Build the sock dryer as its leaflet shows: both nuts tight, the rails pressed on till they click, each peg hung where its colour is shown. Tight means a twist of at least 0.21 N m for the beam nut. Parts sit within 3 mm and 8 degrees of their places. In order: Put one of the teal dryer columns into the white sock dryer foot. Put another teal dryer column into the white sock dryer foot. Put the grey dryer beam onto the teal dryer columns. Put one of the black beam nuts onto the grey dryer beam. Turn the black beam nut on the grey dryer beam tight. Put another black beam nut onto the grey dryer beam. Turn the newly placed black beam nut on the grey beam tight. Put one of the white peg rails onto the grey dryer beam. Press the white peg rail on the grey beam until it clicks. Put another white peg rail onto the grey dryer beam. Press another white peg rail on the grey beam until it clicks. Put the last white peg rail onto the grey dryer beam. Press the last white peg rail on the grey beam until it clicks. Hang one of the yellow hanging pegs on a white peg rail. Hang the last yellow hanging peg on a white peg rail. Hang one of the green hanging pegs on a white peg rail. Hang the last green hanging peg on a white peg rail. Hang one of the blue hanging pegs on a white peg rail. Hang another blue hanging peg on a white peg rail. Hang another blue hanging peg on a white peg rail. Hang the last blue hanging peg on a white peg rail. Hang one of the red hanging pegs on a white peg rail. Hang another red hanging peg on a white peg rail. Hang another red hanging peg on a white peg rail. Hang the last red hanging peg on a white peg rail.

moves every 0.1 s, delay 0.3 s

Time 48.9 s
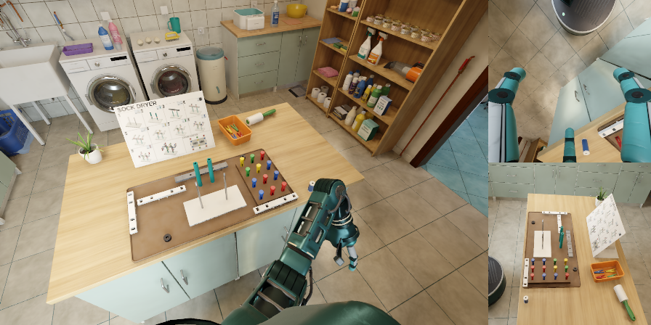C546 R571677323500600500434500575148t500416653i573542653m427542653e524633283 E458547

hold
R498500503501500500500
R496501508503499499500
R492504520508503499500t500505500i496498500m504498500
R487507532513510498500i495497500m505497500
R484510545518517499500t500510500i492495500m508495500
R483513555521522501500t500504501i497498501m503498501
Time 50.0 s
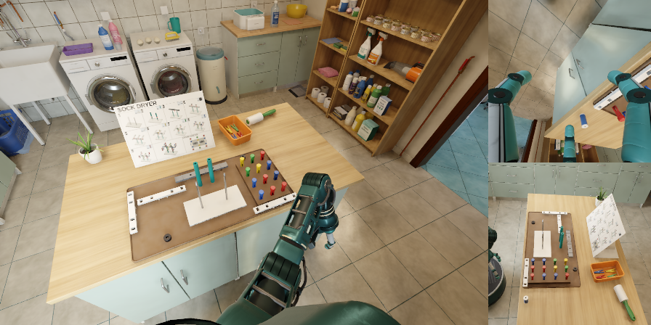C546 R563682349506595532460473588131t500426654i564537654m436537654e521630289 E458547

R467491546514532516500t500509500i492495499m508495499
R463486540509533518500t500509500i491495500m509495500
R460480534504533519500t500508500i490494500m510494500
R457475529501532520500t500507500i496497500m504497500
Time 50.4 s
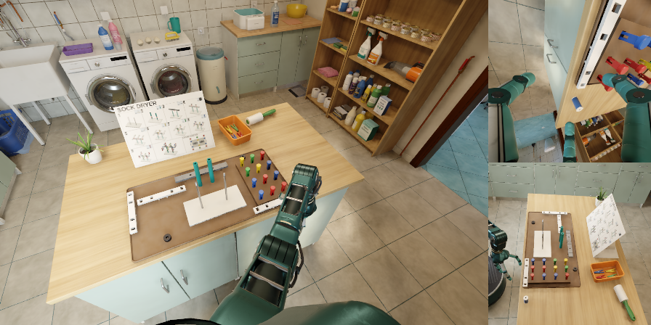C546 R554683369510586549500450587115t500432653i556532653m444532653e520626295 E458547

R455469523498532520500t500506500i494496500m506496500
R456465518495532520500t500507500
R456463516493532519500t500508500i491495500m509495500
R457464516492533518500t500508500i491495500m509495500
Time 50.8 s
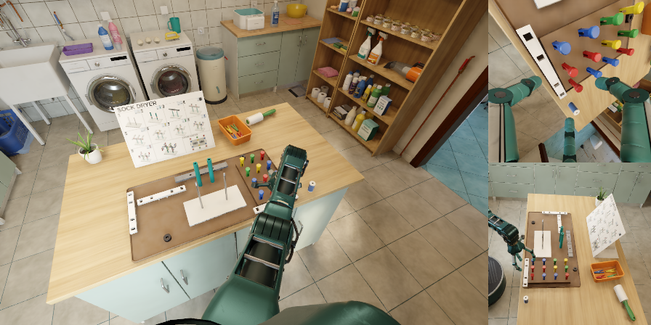C546 R537674383511587548552453571094t500442653i547527653m453527653e518617304 E458547

R454465516491534516500t500510500i490494500m510494500
R450465514490534515500t500512500i495497500m505497500
R445469510490533513500t500512500i493496500m507496500
R442474507489533511500t500513500i490494500m510494500
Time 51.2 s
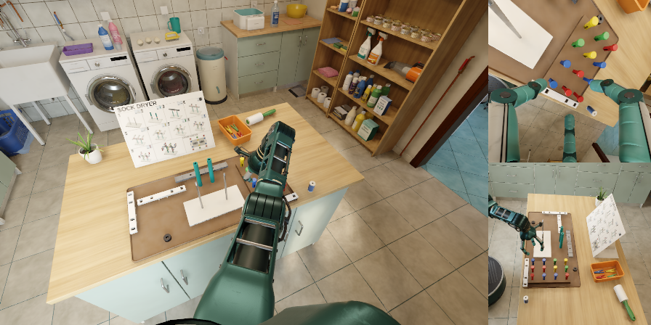C546 R516658390508594532592481534071t500453653i537521653m463521653e512605314 E458547

R439483505489530508500t500513500i489494500m511494500
R438491503490527506500t500504499i495497499m505497499
R440499501491525505500t500513496i485491494m515491494
R445502500492524504500t500502499i498499499m502499499
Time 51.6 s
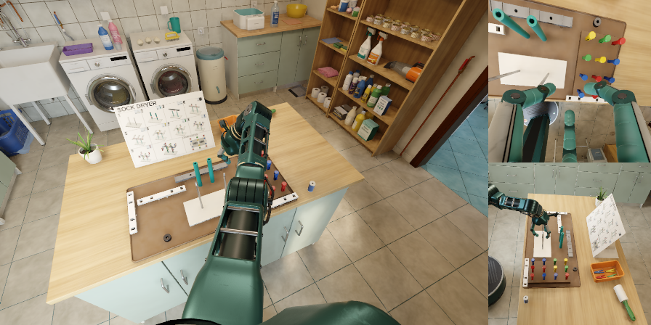C546 R492647393503599514599498490045t500470653i527516653m473516653e501598318 E458547

R459503499494522503500t500509497i490494496m510494496
R476502499497518502500t500497502i504502503m496502503
R490501499499512501500t500503499i496498499m504498499
Rt500496502i505503503m495503503
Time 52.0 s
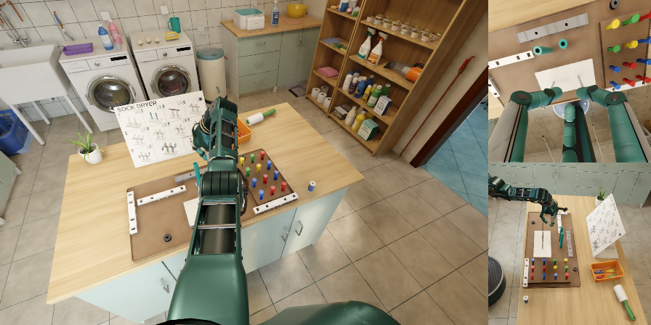C546 R470647393501600501590500457028t500477651i519511650m481511650e490596319 E458547

R500500500500501500500
hold
hold
hold
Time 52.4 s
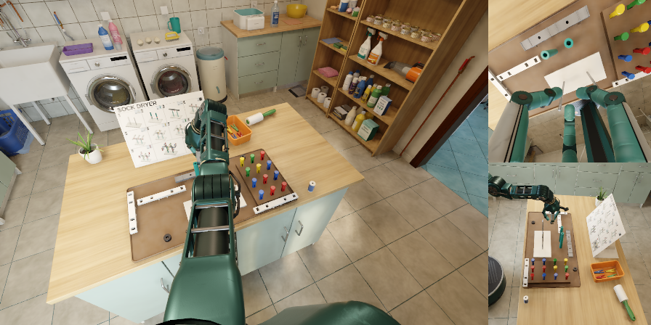C546 R467648393500600500585500447028t500477651i519511651m481511651e488598318 E458547

R499500499 B500500499
B500500498
R499500499 B500500497
R498500500 B500500496
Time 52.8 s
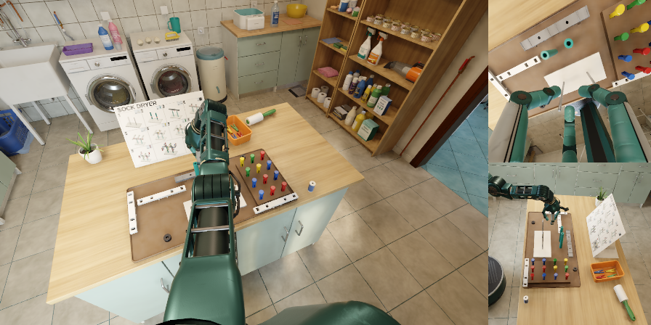C546 R467648393500600500585500448034t500475652i522513653m478513653e488598318 E458547

R497500500 B500500495
R496500499500499500500 B500500494
R495500498 B500500493
R494500498500499500500 B500500492
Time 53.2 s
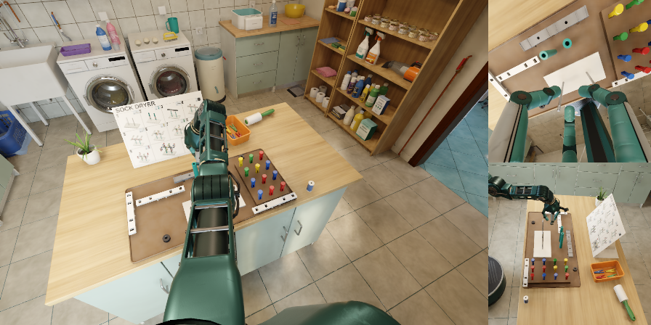C546 R466648393500600500585500448034t500475652i522513653m478513653e487598318 E458547

R493500498500499500500 B500500491
R492500498500498500500 B500500490
R490500497500498500500 B500500490
R488500496500498500500 B500500489
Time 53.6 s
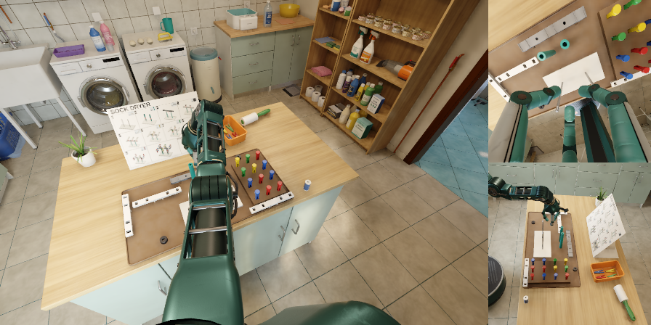C546 R463648392500600500586500449034t500475652i522513653m478513653e486599318 E458547

R488500496500498500500 B500500488
R488500496500498500500 B500500487
R487499496500498500500 B500500486
R485500495500497500500 B500500485
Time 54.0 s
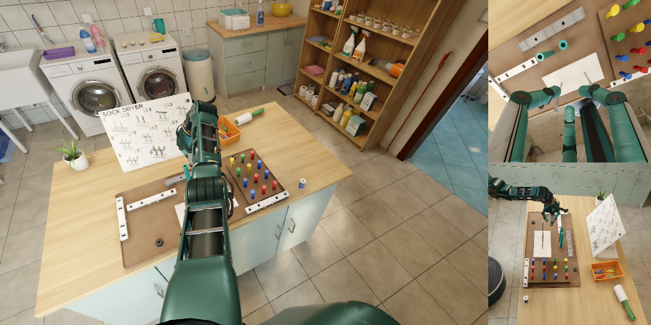C546 R459648391500600500587500451034t500475652i522513653m478513653e484599317 E458547

R484500495500497500500 B500500485
R484500494500497500500 B500500484
R483499494500497500500 B500500483
R482500493500497500500 B500500482
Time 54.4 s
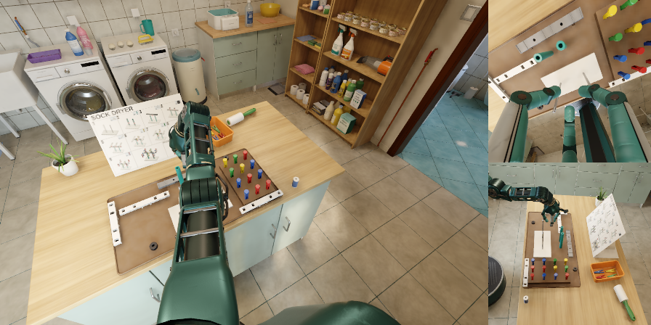C546 R454648389500600500589500455034t500475652i522513653m478513653e481600317 E458547

R481500493500497500500 B500500482
R480500492500497500500 B500500481
R480500492500496500500 B500500480
R479500491499496500500 B500500480
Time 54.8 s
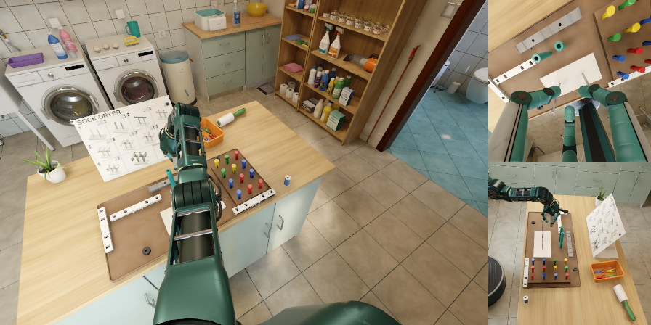C546 R446648387500600500591500458034t500475652i522513653m478513653e477600316 E458547

R479500490499496500500 B500500480
R478500489500496501500 B500500479
R478500489500496501500 B500500478
R477500489500496500500 B500500477
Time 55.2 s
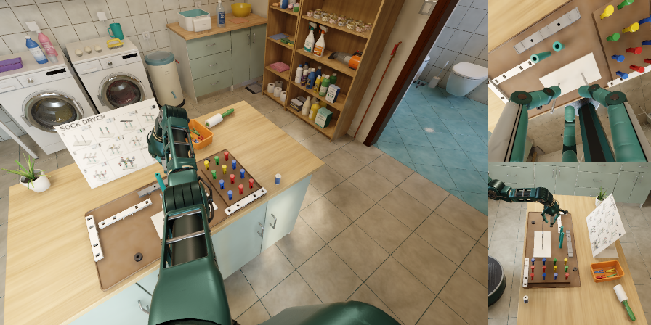C546 R437648382501600500593499464034t500475652i522513653m478513653e472601314 E458547

R477499489500496500500 B500500477
R477500487500496500500 B500500476
R476500486500495500500 B500500476
R475500486500495500500 B500500476
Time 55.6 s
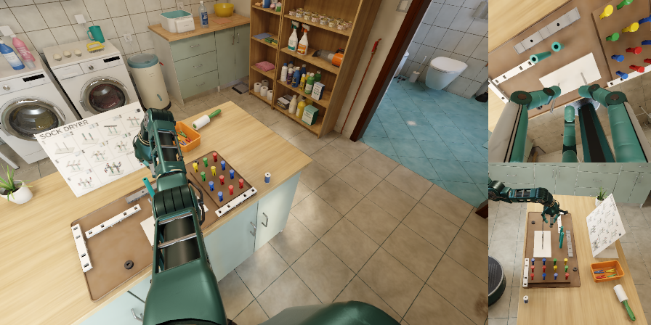C546 R428648379500600500595500469034t500475652i522513653m478513653e468602312 E458547

R475500485500495500500 B500500476
R476500484500495500500 B500500475
R476500484500495500500 B500500474
R476500484500496500500 B500500474
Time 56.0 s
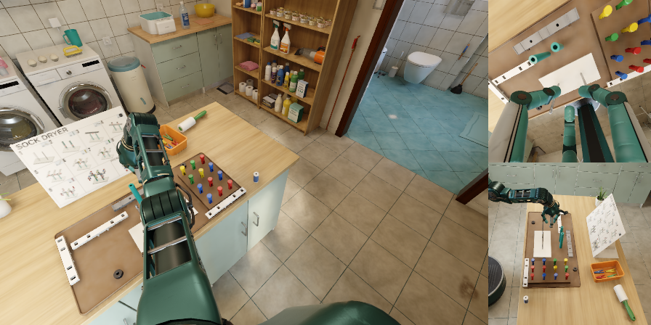C546 R418648373500600500597500475034t500475652i522513653m478513653e462602310 E458547

R475500483500495500500 B500500474
R475500481500495500500 B500500474
R476500481500495500500 B500500474
R476500480500495500500 B500500474
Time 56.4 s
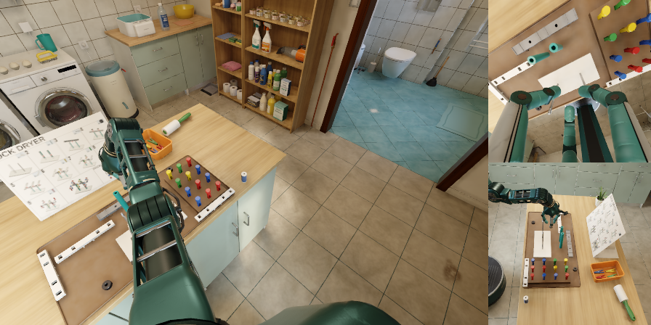C546 R406648365500600500599500483034t500475652i522513653m478513653e456603306 E458547

R476500479500495501500 B500500474
R476500479500495501500 B500500474
R477500479500495500500 B500500474
R477499479500494500500 B500500474
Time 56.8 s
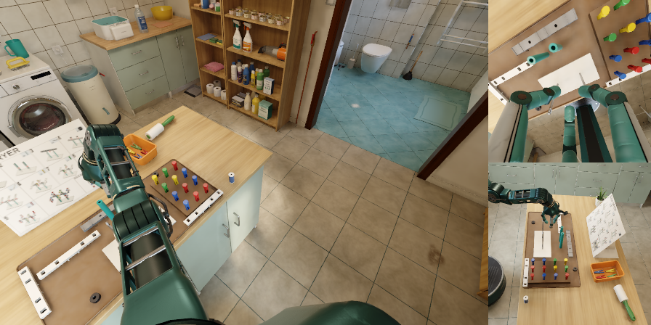C546 R398648358500600501599500490034t500475652i522513653m478513653e451603303 E458547

R477500478499494500500 B500500474
R478500478499495500500 B500500473
R478500478500495500500 B500500474
R479500477500495500500 B500500474
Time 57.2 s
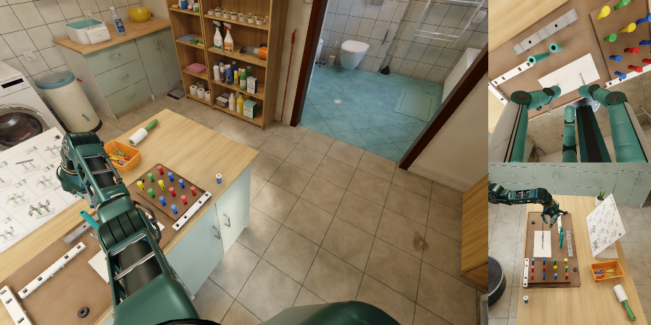C546 R386648348500600500600500499034t500475652i522513653m478513653e446604298 E458547

R479500476500495500500 B500500475
R480500476500495500500 B500500474
R480500476500495500500 B500500475
R481500476500495500500 B500500475
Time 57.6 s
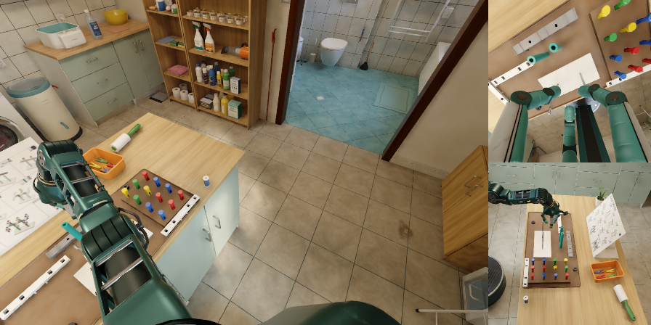C546 R379648340500600500600500505034t500475652i522513653m478513653e441603294 E458547

R482499476500495501500 B500500475
R483500476500495501500 B500500475
R483500476500495500500 B500500476
R483500475500495500500 B500500477
